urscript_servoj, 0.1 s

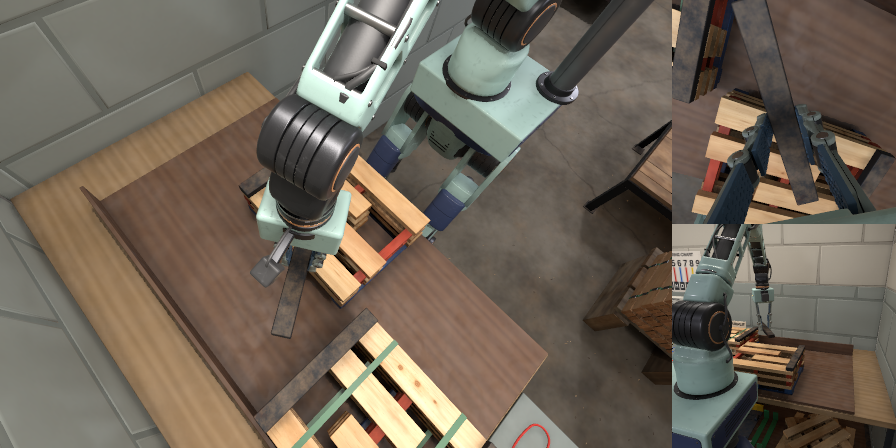R joints 4 34 16 88 -13 58 -19, 577 61 1025, 3 -3 -100, 58 -81 4, 30. Torso joints 404. Base. Camera 686 197 1535, -34 -25 -91, -73 68 8
servoj([0.0674, 0.5980, 0.2790, 1.5431, -0.2251, 1.0062, -0.3392])
rq_move(200)
set_torso([0.404])
set_base([0.000, 0.000, 0.0000])

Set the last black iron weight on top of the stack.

servoj([0.0157, 0.4780, 0.2624, 1.6683, -0.1777, 1.0165, -0.1526])
rq_move(218)
